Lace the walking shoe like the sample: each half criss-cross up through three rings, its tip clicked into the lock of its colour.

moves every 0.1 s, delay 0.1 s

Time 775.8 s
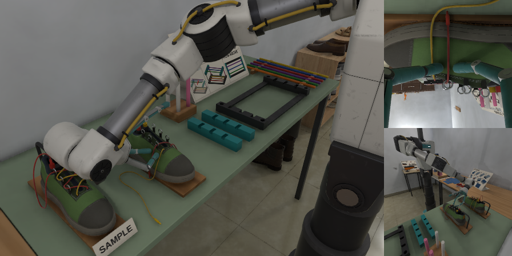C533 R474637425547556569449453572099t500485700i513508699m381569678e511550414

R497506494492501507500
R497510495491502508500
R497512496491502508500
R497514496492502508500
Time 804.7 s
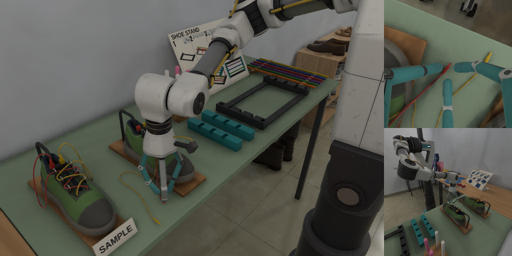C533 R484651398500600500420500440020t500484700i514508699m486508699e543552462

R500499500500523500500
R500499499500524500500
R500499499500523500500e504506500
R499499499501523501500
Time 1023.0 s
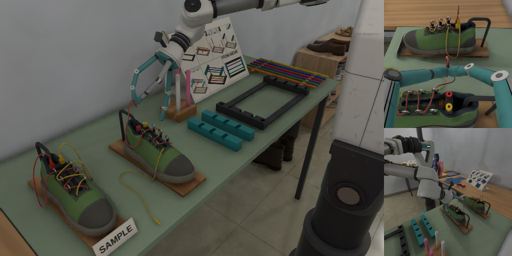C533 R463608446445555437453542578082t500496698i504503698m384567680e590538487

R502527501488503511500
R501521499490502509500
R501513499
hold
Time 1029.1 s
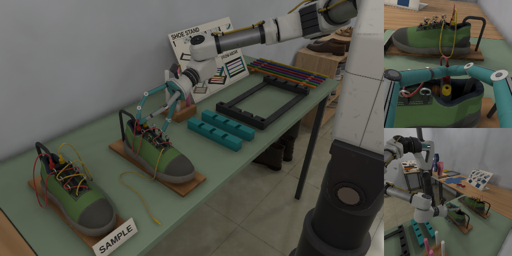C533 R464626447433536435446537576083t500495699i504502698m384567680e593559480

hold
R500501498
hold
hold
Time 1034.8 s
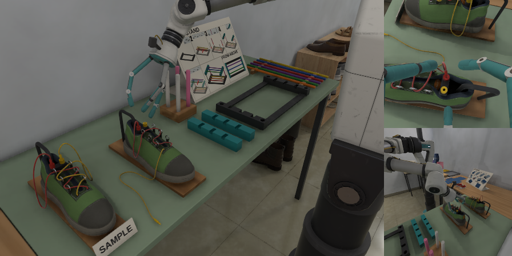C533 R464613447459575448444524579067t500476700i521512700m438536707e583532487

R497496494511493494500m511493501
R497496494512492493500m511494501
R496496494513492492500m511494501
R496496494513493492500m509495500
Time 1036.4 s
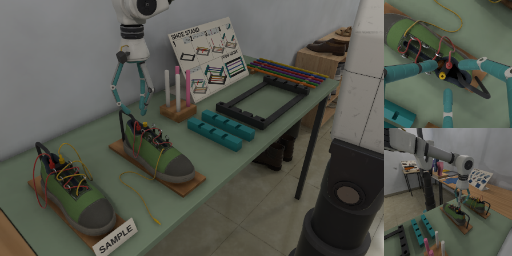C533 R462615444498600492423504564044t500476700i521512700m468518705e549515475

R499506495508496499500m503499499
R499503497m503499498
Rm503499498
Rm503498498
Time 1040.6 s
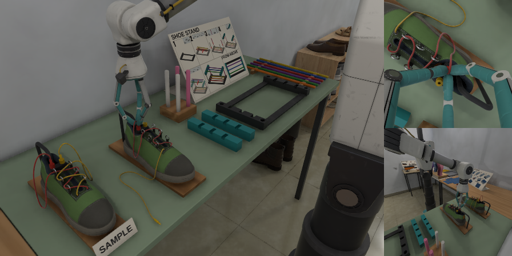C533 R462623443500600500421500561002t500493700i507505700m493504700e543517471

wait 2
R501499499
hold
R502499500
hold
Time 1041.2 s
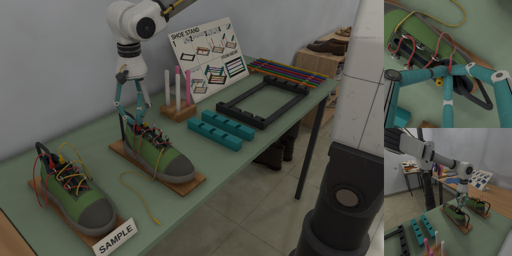C533 R462623443500600500421500561001t500494700i507504700m494504700e543517471

R502499501
hold
R501499501
hold
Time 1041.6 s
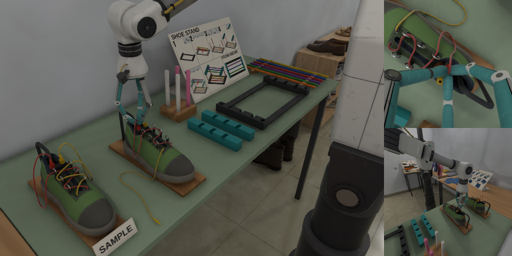C533 R462623444500600500421500561001t500494700i507504700m494503700e544517472

R501500500
hold
R501501499
R500501499t500499500i498498499m501500500
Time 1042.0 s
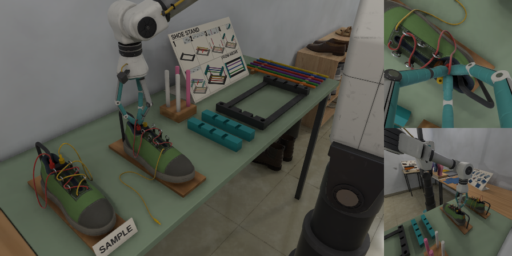C533 R462623444500600500421500561001t500494700i507504700m494503699e544517472

Ri497497498
R500501499i496497497m502499500
Rt500503499i495497497m503499499
R501501498t500505499i494497498m505498499
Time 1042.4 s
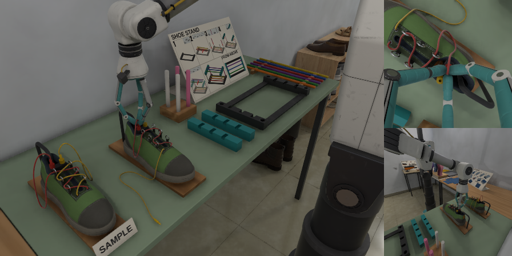C533 R462624444500600500421500561003t500491700i507503699m493504700e544518472

R501501498t500507498
R501502498
hold
R500502499t500501500i499499501m501499499
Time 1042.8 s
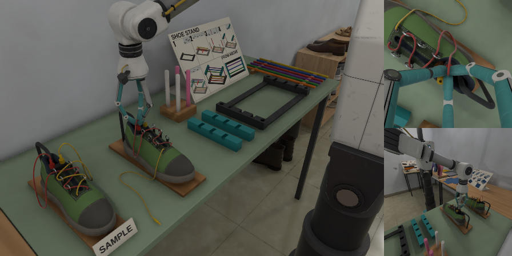C533 R462624444500600500421500561002t500493700i506504699m493504700e544518472

R500503499m502498498
Ri497498501m503497498
R500502499t500503499i495497499m504497498
Rt500504498i493496497m505497498
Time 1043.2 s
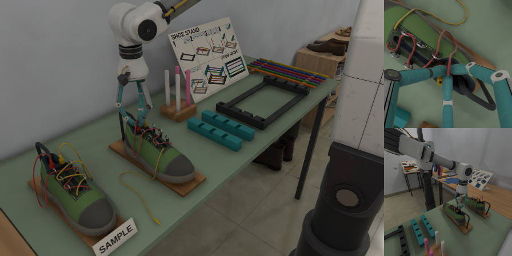C533 R462625444500600500421500561003t500493700i508504701m494503699e544518472

Rt500505498i494497497m506498499
hold
hold
Rt500496499i505503500m496502499
Ri504502499
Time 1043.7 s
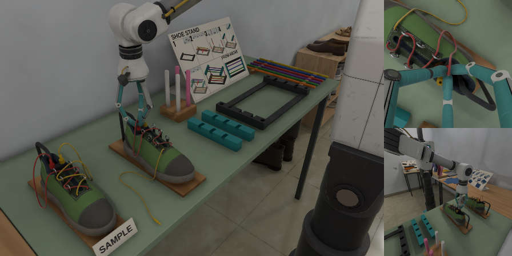C533 R462625444500600500421500561001t500493699i507504701m494503700e544519472

Rt500497499i504502499m496502499
Rt500495501i503501500m496502501
Rt500497501i501501500m498501501
Rm499501501
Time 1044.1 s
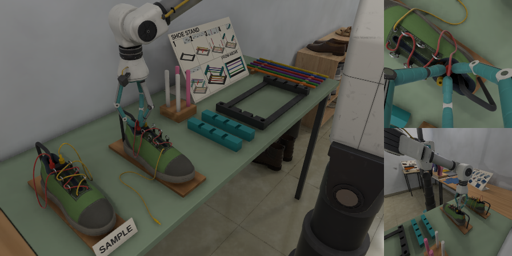C533 R462625444500600500421500561010t500490698i511506700m490505698e544519472

Ri499500500
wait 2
R500497498
hold
R500495498
R500495498
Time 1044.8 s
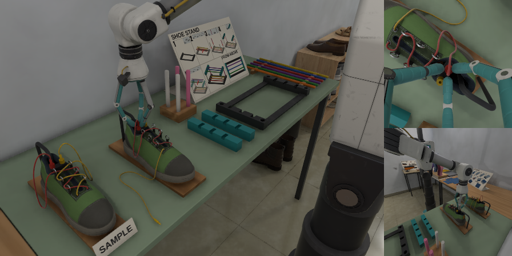C533 R462625444500600500421500561013t500487699i511507700m489506700e544518472

R500494498
R501494498
R501494498
R501495499
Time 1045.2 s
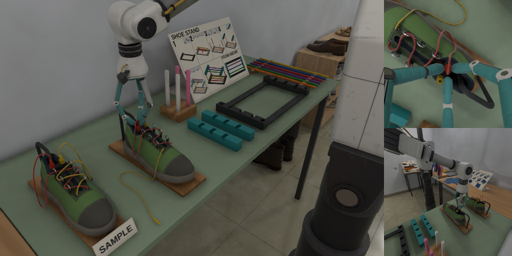C533 R462623444500600500421500561013t500487699i511507700m489506700e544518472

R500496499
hold
hold
hold
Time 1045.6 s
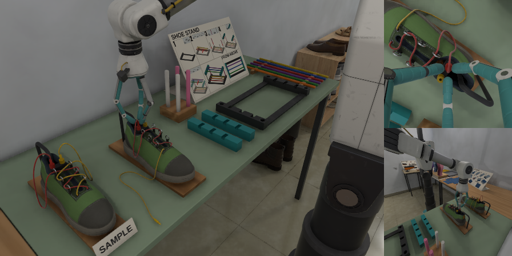C533 R462622444500600500421500561013t500487699i511507700m489506700e544517472

Rt500510499i491495498m509495498
hold
hold
hold
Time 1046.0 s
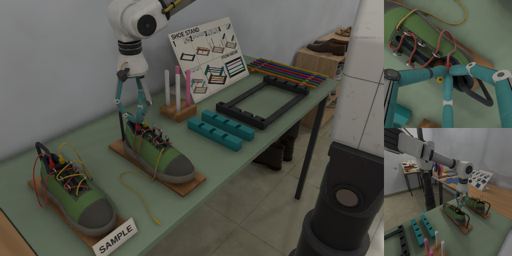C533 R462622444500600500421500561001t500493699i506504699m494503698e544517472

Rt500505499
Rt500507498
Rt500509497
Rt500511496
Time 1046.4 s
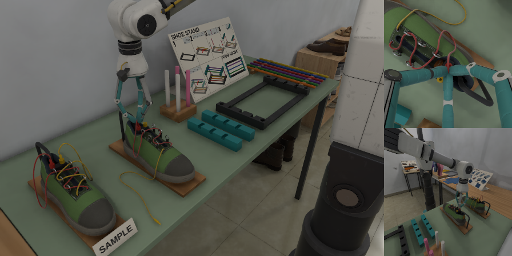C533 R462622444500600500421500561000t500494699i506505699m495503699e544517472

Rt500512496
Rt500512495
Rt500512495
hold
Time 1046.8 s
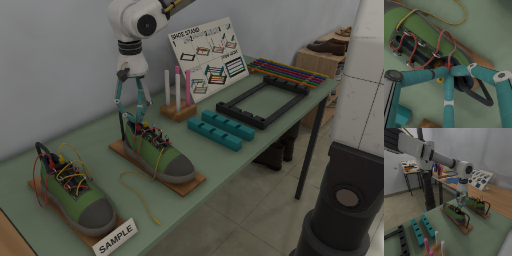C533 R462622444500600500421500561000t500497699i507507699m495505699e544517472

Rt500509495i495494498m504495498
Rt500507496i492489496m505494498
Rt500501499i488484494m504496499
Rt500499501i485481491m503498499
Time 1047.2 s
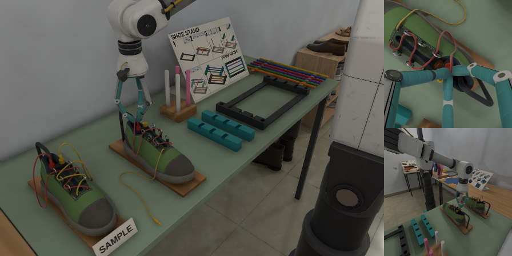C533 R462622444500600500421500561000t500498697i507505699m495503699e544517472

Rt500499501i484481490
Rt500500501i490491494
Rt500503500i494498497
Rt500506500i496500498
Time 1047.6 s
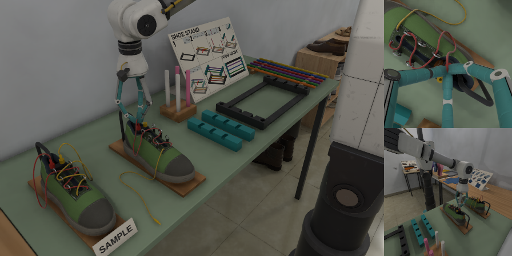C533 R462622444500600500421500561000t500493699i506500699m496502698e544517472

Rt500509499i496500498
Rt500509498
Rt500508497i496498498
Rt500506496
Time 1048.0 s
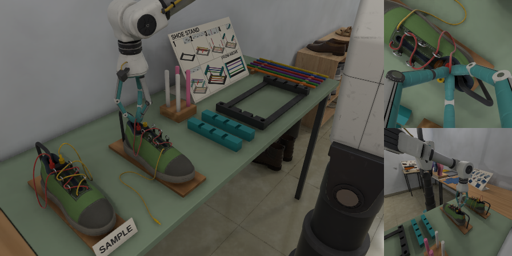C533 R462622444500600500421500561000t500497699i507505700m496505699e544517472

Rt500505496
Rt500504495m501496499
Rt500503496
Rt500499499i499499500m498497501
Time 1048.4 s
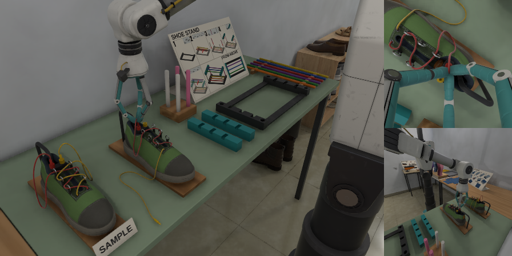C533 R462622444500600500421500561000t500496697i507504699m496504698e544517472

Rt500498502i497499501m497496502
Rt500497505i496499502m496496504
Rt500499503i494498501m499500501
Rm502502499
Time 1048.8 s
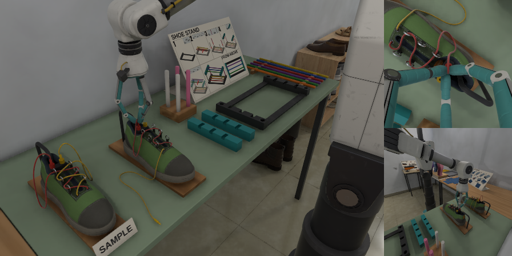C533 R462622444500600500421500561002t500492701i505504701m491500702e544517472

Rt500502499i496498498m505505497
Rt500502498i498498496m508506495
Rt500503497i502499497m509506495
Rt500504496i504499497m507502497
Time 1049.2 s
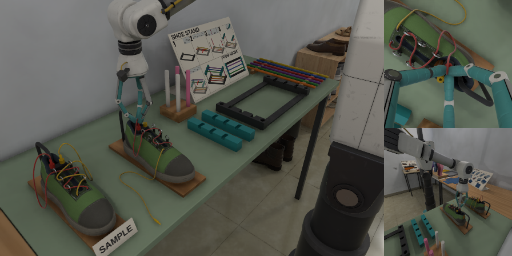C533 R462622444500600500421500561001t500493700i504503699m496507698e544517472

Rt500505497i503499498m499497501
Rt500501500i500500501m496495503
Rt500499502m495495503
Ri498501502m492493504
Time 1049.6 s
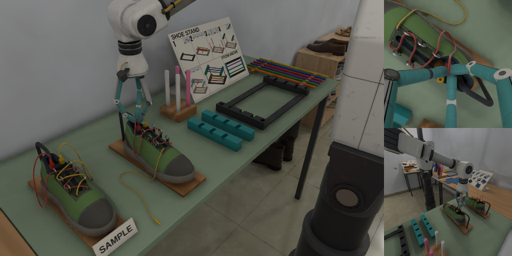C533 R462622444500600500421500561001t500494698i507503698m498507698e544517472

Rm491491503
Rm497496501
Rm501499498
Rm507504496
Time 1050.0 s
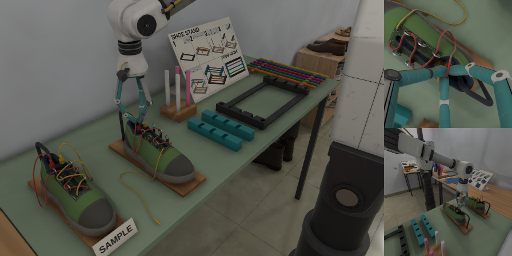C533 R462622444500600500421500561003t500493699i506504700m490499701e544517472

Rm506504497
Rt500496500i502501500m496507499
Rm491506501
hold
